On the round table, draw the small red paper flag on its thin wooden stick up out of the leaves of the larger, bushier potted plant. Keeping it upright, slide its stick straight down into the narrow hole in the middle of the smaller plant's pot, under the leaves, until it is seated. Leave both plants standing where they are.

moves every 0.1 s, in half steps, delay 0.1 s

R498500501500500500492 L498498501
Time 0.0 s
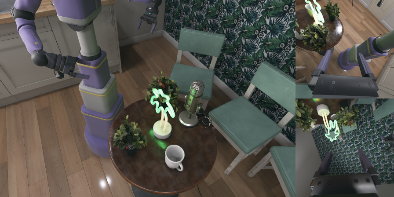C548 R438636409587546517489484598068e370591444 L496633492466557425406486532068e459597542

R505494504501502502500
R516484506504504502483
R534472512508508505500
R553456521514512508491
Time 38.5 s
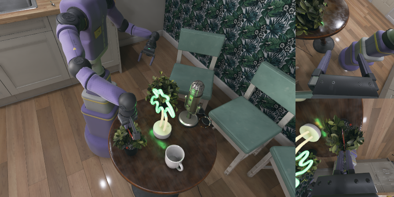C548 R481670361494599511414501449006e436612386 L496688491466557425406486532068e459652545

R496428505500500500540
R496432505500500500540
R498440504500500500540
R498458504500500500540
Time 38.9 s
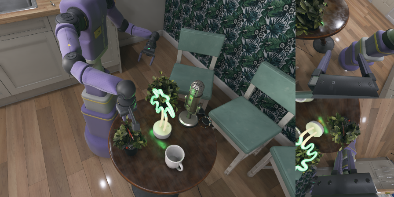C548 R480655361494599511414501449027e434606384 L496688491466557425406486532068e459652544

R498476504500500500534
R498488504
hold
hold
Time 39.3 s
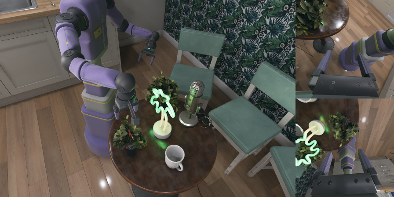C548 R480651361494599511414501449068e434605384 L496688491466557425406486532068e459652544

hold
hold
hold
hold
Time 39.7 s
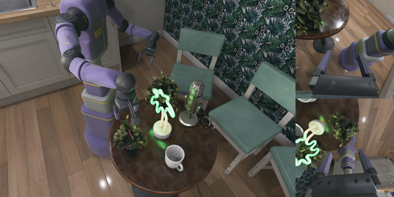C548 R480651361494599511414501449068e434605384 L496688491466557425406486532068e459652544

hold
hold
hold
hold
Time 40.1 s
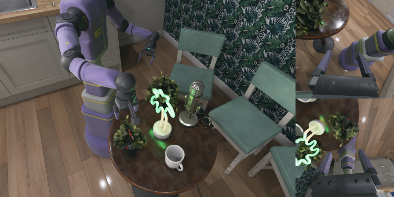C548 R480651361494599511414501449068e434605384 L496688491466557425406486532068e459652544

done
